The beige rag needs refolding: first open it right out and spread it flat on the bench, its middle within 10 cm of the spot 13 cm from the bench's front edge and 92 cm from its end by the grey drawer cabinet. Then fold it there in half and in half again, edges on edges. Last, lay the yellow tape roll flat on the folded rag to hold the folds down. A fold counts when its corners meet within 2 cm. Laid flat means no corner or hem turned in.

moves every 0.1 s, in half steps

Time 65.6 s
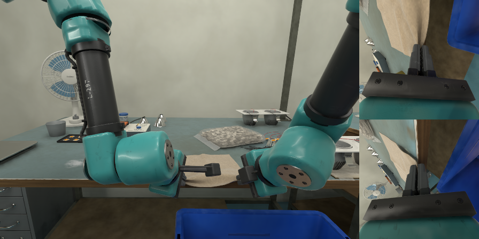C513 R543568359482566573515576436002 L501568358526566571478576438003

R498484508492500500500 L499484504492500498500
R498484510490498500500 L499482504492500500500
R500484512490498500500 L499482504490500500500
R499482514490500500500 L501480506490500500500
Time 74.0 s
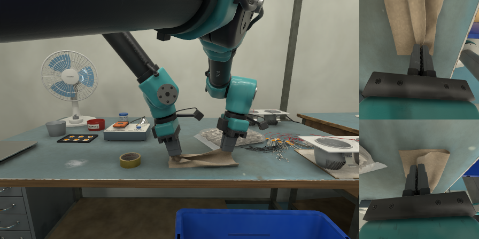C513 R540562393481598498523502403002 L498562387526597501485505401003

hold
hold
L500500502
L500502502498500500500
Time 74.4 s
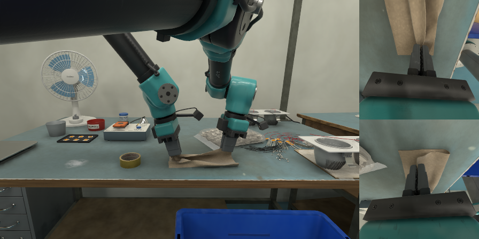C513 R540562393481598498523502403002 L498562387526597500485504401003

L501506504496500499500
L501510506494500501500
L500510508494500501500
L499510506494500499500
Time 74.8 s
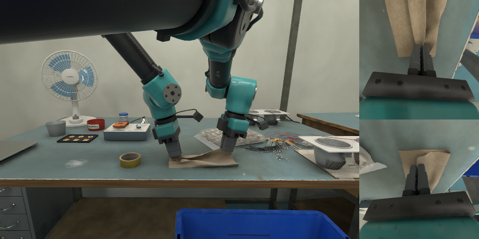C513 R540562393481598498523502403002 L498564388526597497485501401003

L501506504494500499500
L499504504496500499529
L500502502
hold
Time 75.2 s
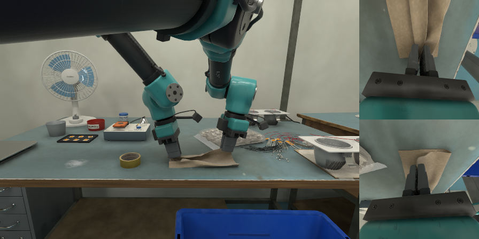C513 R540562393481598498523502403002 L498565389527596494485498401012

hold
hold
hold
hold
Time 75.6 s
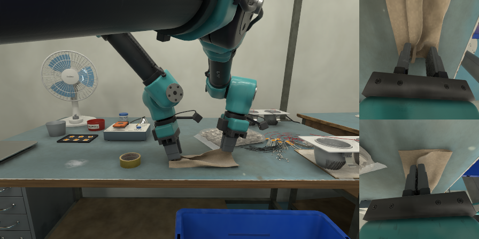C513 R540562393481598498523502403002 L498565389527596494485498401032

hold
L500500502500504500500
L497500504500510500500
L495500505500514500500
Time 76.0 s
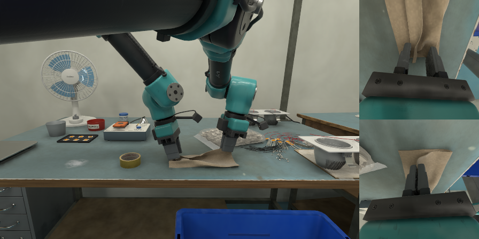C513 R540562393481598498523502403002 L498565389527596493480498402032

L495500505500516500500
L497500505500516500500
L497500505500512500500
hold
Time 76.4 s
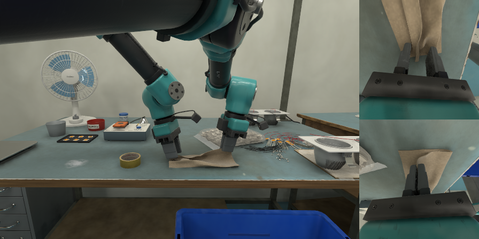C513 R540562393481598498523502403002 L497565390526596490470498405032

hold
hold
L500500500500500500492
hold
hold
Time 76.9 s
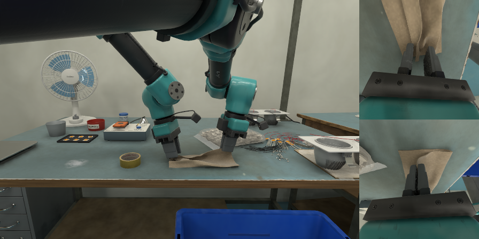C513 R540562393481598498523502403002 L497565390526596490470498405024

hold
L500500500500500500492
hold
hold
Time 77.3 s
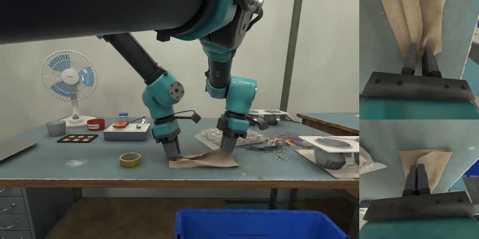C513 R540562393481598498523502403002 L497565390526596490470498405016

hold
L500500500500500500494
hold
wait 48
L500500500500500500495
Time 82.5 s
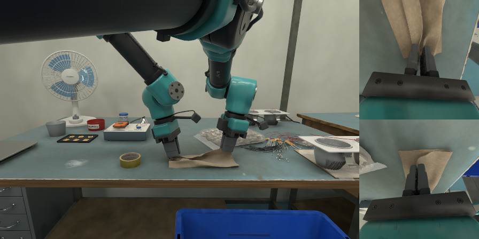C513 R540562393481598498523502403002 L497565390526596490470498405009

L500500500500500500495
hold
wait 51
L500498500
R500498498 L500494500502500500500
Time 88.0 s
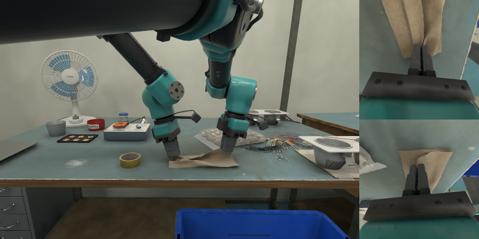C513 R540562393481598498523502403002 L497565390526596490470498405002

R501494496502500500500 L503490496504498501500
R501492494504500499500 L503484495504496501500
R502490492506500499500 L502478492506496499500
R500486490508500502500 L502474490508494500500
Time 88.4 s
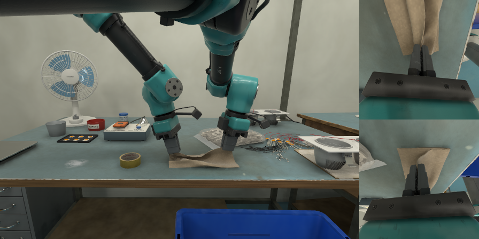C513 R540560392482598501523505403002 L497561389526596495473502404002

R501484486510500502500 L502472488508492500500
R501484486510500502500 L501472486508492500500
R501486484508500500500 L501470484510494500500
R502486482510500500500 L504472482510494500500
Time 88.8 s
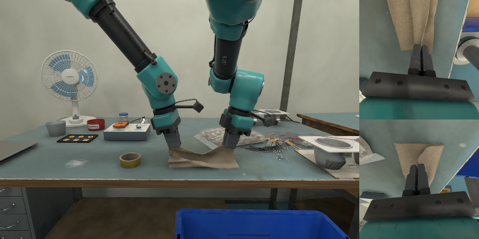C513 R540557388481598508523513403002 L498554386526597503478509403002

R502486482512500502500 L503476484510494500500
R502486480512500502500 L502478482512496500500
R502488478512502500500 L502478478513498498500
R503490476512502500500 L503478476513498498500
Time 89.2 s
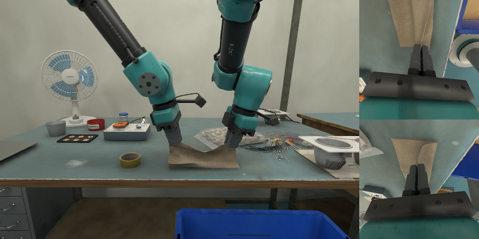C513 R541554384480596518522522405002 L498550381526596513481518403002

R502492478510500500500 L500482478512498500500
R502490478510500500500 L500484478510498500500
R502492482508500502500 L502490480508498500500
R501494484506500501500 L501490484506498499500
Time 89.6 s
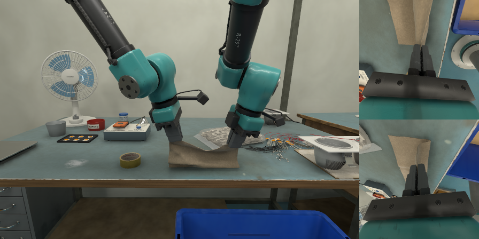C513 R541552379480595524522528407002 L499546377525595520482525405002

R500498490504500501500 L500494490
R499498494504500501500 L499496494502500500500
L500500498
hold
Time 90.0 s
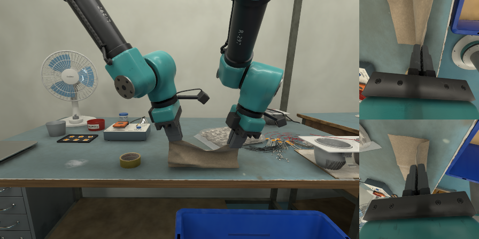C513 R541552378480594526522530407002 L499546376525594522483526405002

hold
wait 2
R500500498 L500500498502500500500
R501500496502500500500 L501502494
R502502492506500499500 L500506490506500499500
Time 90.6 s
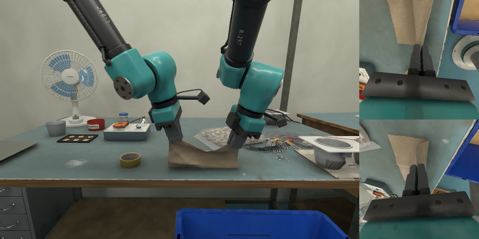C513 R541552378480594526522530407002 L499546375525594522483527405002

R500504488506502499500 L501508486508500500500
R501504484508502500500 L500510480510500500500
R502506482510500500500 L501512476512500500500
R502508482512500502500 L501516476514500501500
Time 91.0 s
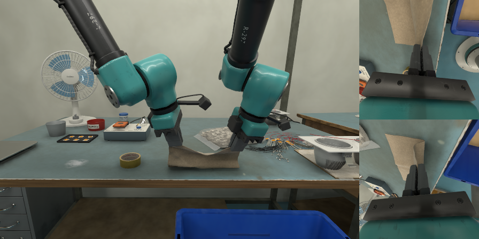C513 R542553375480593532521536409002 L499548372525593529482533407002

R502508482512500502500 L503516476514500501500
R502508482512500500500 L503516476515500499500
R501510484512500500500 L500518478515502499500
R501512484512500502500 L500522480514502501500
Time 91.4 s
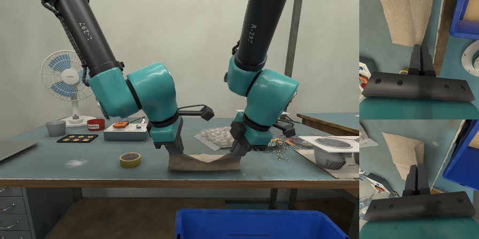C513 R542555371479589540521544412002 L499551366525589539482543412002

R501512484512500502500 L502520482514500501500
R501512484510502500500 L502522482514500501500
R503512486510502500500 L499522484512500500500
R502510490508500500500 L500516488510500500500
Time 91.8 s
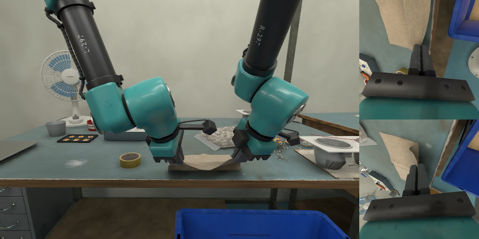C513 R542558367479585548520552417002 L499556362524584549482553417002

R502508492506500501500 L502514488508500502500
R501506494504500501500 L500510492506500501500
R501504496504500501500 L499506496
hold
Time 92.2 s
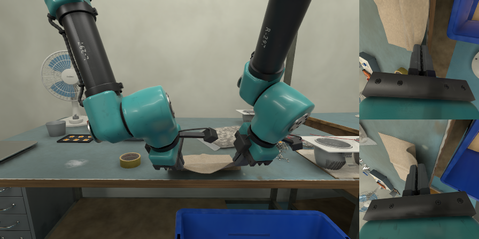C513 R542559366479583551519555419002 L499559360524582552482557420002

hold
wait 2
R500498502 L500500502
R501498504498500500500 L499498504498500500500
R501496506496500499500 L500494508496500499500
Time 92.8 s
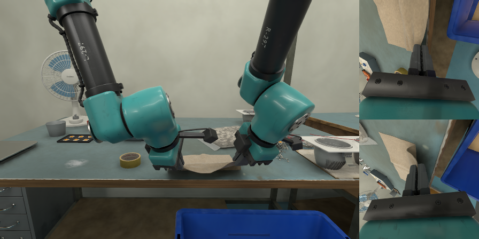C513 R542559366479583551519555419002 L499559360524582552481557420002

R498494510494500499500 L500492510494500499500
R499492514492500500500 L499492514492500500500
R499490516488500500500 L500490518490500500500
R498490518488500500500 L500490522488500500500
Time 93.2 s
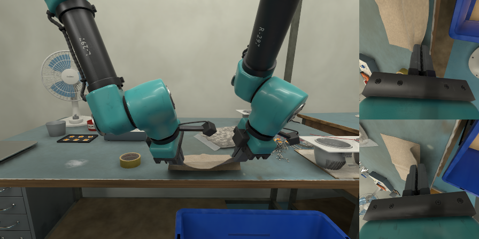C513 R542558369479586546519550416002 L499557363524584548482552417002

R498492520488498500500 L499490524486500499500
R500494522486498499500 L499492524486500499500
R498496522486500497500 L497494526486498499500
R498496522486500497500 L497496526486498499500
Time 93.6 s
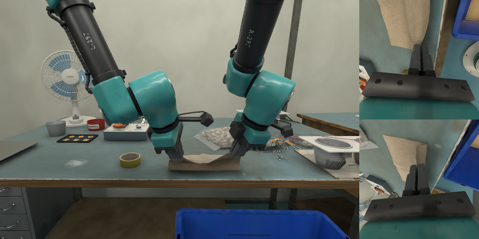C513 R542556374479591536521540411002 L499555369525589538482542411002

R498498522486500499500 L499496526486500499500
R498500522488500500500 L499496526486500499500
R499498524488498500500 L499498526486500499500
R499498524486498499500 L497500526485498501500
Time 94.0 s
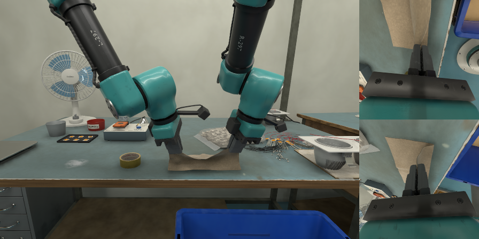C513 R542555379480594527521531407002 L499554375525593528483533407002

R497500524486500499500 L497502526485498501500
R498504522486500499500 L497502526486500499500
R498506522486500499500 L497504526486500499500
R498506522486500497500 L498506522488498500500
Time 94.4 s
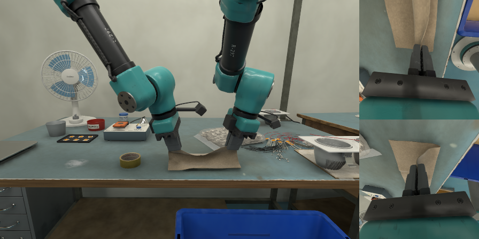C513 R541556384480597517522521405002 L498555380525595517483522404002

R498506520488500498500 L498508518488498500500
R499508514490500500500 L499508516490500500500
R500506510492500500500 L500506512494500501500
R498504508 L500504508496498501500
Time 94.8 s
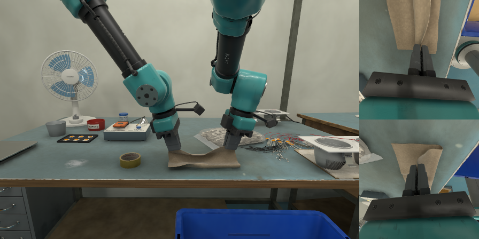C513 R541557387481598509522513403002 L498557384526596510484515402002

R499504506498500500500 L499502504496500499500
L500502502498500500500
hold
hold
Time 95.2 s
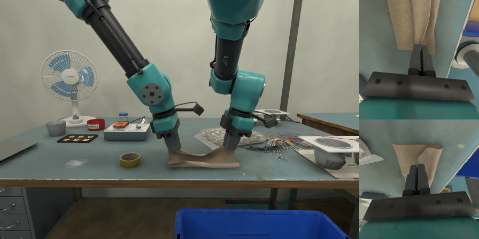C513 R541558388481598508522512403002 L498557384526596509484513402002

hold
hold
R500500500498500500500 L500500502
R500502502 L499502504498500500500
R498504508496500499500 L498504508496500501500
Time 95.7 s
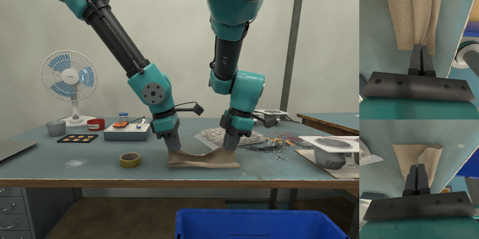C513 R541558388481598507522511403002 L498557385526596508484512402002

R500506510494500499500 L500506512494500501500
R500508512492500500500 L500508518492500498500
R499510516492502500500 L500510518490502500500
R499512516492502498500 L498512518490502500500
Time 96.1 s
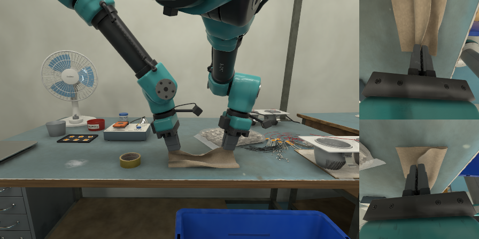C513 R541560391481598502521506402002 L498559389526597501484506402002

R499514514492500498500 L501514516490500500500
R500514512490500500500 L499514516490500500500
R500516512488500500500 L499516514490500500500
R500516512490500498500 L500516512490500500500
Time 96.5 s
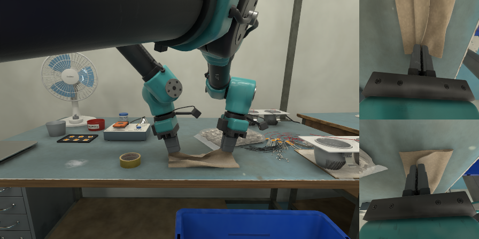C513 R540562394482598495521499402002 L497562392526596495484499401002

R500516510490500498500 L502516513488500500500
R500514508492500500500 L500514510490500498500
R499514506492500500500 L501514506492500498500
R499510504 L501508504
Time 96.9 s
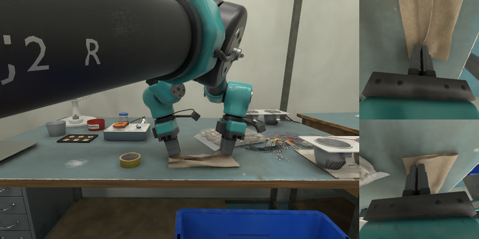C513 R540566396482598488521492403002 L498566394527595487484492402002

R500506502496500499500 L500506502
L500502502498500500500
hold
hold
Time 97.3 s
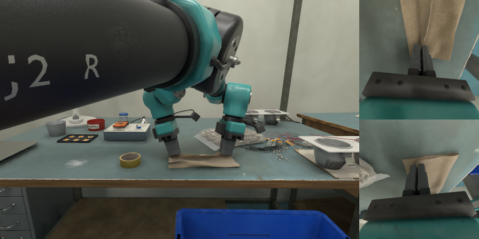C513 R540566396482598487521491403002 L498566394527595487484491402002

hold
hold
hold
hold
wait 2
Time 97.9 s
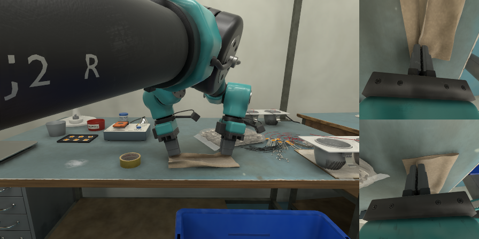C513 R540566396482598487521491403002 L498566394527595487484491402002

L500500500498500500500
L500500500494500501500
R500502502498498500500 L498502502488500500500
L498502502482500498500
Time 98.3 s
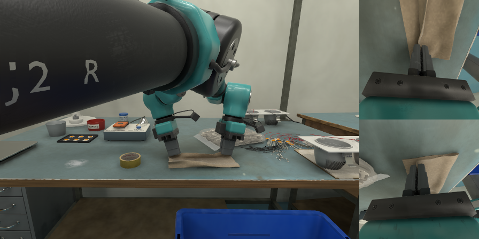C513 R540567396483598486522490403002 L497566394528594480484484403002

R500502502496500499500 L497500504478498500500
R502500502496500499500 L499498504476498499500
R501502504496498501500 L497500504474498497500
L498502502474498497500
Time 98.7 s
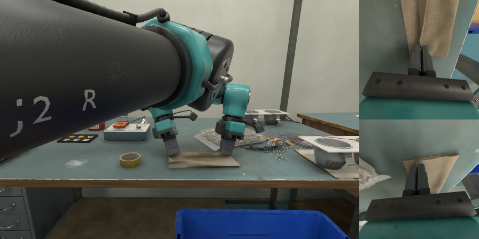C513 R541567397482597484522488403002 L497566395529589464485467407002

R502502502496498499500 L499502504476500499500
L500500502480500500500
R500504502 L498500502486500499500
L500502500490500498500
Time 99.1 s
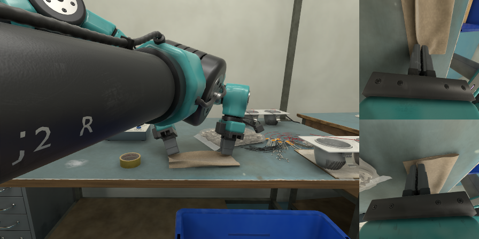C513 R541567397483597482523487404002 L497566395530583453485455412002

hold
R500500500498500500500
hold
hold
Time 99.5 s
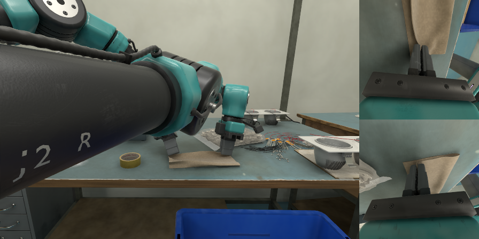C513 R541567397483597482523486404002 L497566395530582452485454413002

hold
hold
hold
R500500500502500500515 L500498500502500500513
R498500500502500500513 L500500500504500501500
